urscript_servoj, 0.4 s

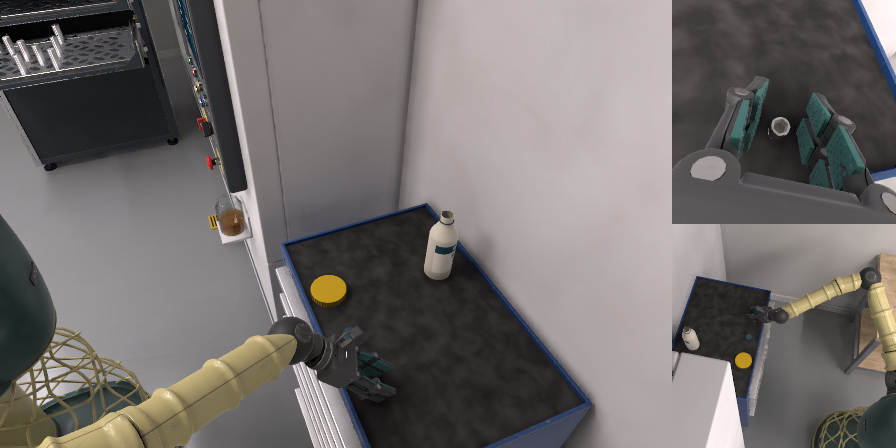R joints 129 60 34 104 51 46 84, 865 -516 993, 70 -26 -67, -35 -94 0, 43. Torso joints 630. Camera 621 -946 1888, 25 69 -68, 93 -36 -2
servoj([2.2529, 1.0412, 0.6014, 1.8097, 0.8848, 0.8114, 1.4642])
rq_move(157)
set_torso([0.630])

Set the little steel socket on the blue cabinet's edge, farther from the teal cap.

servoj([2.3380, 1.0628, 0.6099, 1.8389, 0.9790, 0.8539, 1.3604])
